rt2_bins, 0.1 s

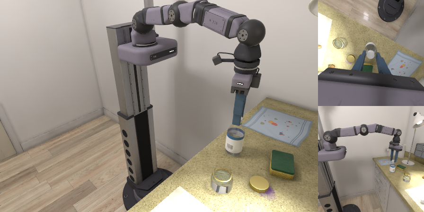R 646 -107 151, -1 1 -100, -30 95 1, 39. Camera 914 -699 553, -65 58 -49, 69 72 -5

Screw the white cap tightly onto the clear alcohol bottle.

0 128 128 131 128 128 154 176
